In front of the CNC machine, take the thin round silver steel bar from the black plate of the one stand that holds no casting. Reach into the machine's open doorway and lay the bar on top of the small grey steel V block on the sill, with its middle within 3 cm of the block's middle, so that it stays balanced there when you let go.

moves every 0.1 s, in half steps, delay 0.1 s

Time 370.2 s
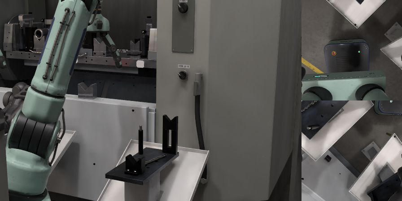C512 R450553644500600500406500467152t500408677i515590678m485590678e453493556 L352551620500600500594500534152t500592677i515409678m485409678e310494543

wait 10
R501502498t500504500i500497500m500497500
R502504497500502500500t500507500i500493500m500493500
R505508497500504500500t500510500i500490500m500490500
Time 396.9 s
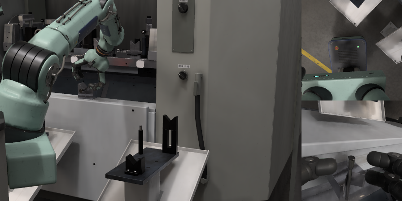C512 R427586737452580537421442522040t500468658i515530660m485531660e454502628 L352506620500600500594500534152t500592677i515409678m485409678e310449543

hold
R500500500
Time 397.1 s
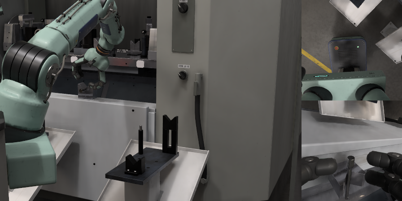C512 R428585737452580536421442522040t500468658i515530660m485531660e455501628 L352506620500600500594500534152t500592677i515409678m485409678e310449543

hold
hold
R500498497t500499500i500502500m500501500
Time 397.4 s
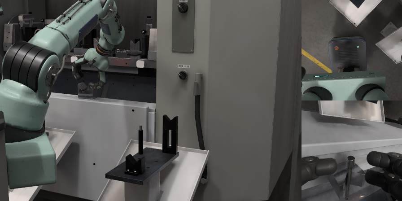C512 R428586737452580536421442522040t500468658i515530660m485531660e455502628 L352506620500600500594500534152t500592677i515409678m485409678e310449543

R501496493500500497500t500495502i500505502m500505502
R502492488498500496500t500492507i500508507m500508507
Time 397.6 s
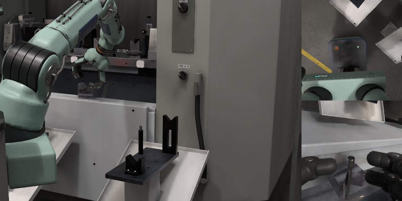C512 R428586737452580536421442522040t500468658i515531660m485531660e455501628 L352506620500600500594500534152t500592677i515409678m485409678e310449543

R501488486495500493500t500490512i500509511m500509511
R503486480493500492500t500489515i500511515m500511515
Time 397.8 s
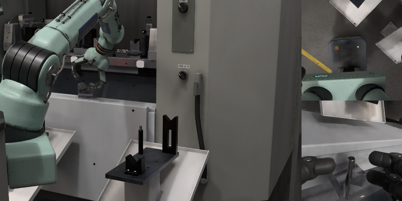C512 R428585736453581536421444523049t500463661i515535663m485535663e454500627 L352506620500600500594500534152t500592677i515409678m485409678e310449543

R506484477493500492500t500489511i500506509m500506509
R506480469492500491500t500489506i500509505m500508505
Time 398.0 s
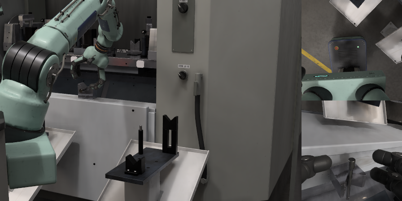C512 R428583734455583534419446524064t500456671i515542672m485542672e453497626 L352506620500600500594500534152t500592677i515409678m485409678e310449543

R506478464492498488500t500489502i500511502m500511502
R507474462490498487500t500489500i500514502m500514502
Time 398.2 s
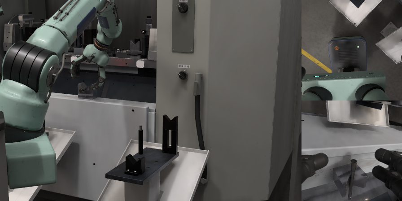C512 R429582731458585532418449525074t500449676i515546676m485546676e452494624 L352506620500600500594500534152t500592677i515409678m485409678e310449543

R507470462490500487500t500490500i500513501m500514501
R510470462488500486500t500490499i500512500m500512500
